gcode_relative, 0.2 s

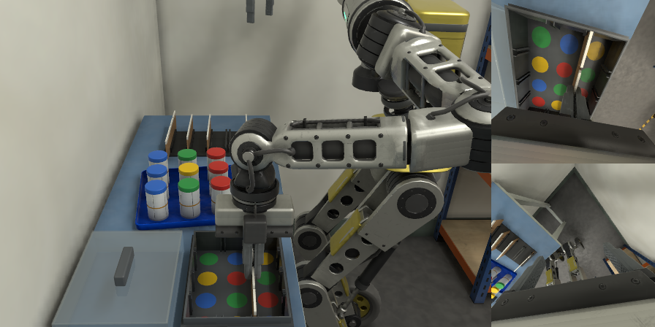R 330 -305 267, 0 0 -100, -34 -94 0, 110. L 249 514 44, -1 8 -100, -99 -15 -1, 2. Base. Camera 192 1054 533, 11 -87 -48, -99 -13 1

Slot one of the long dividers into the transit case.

T2 G91 G1 X0.0 Y0.0 Z0.0 A0.0 B0.0 C0.0 S0.1
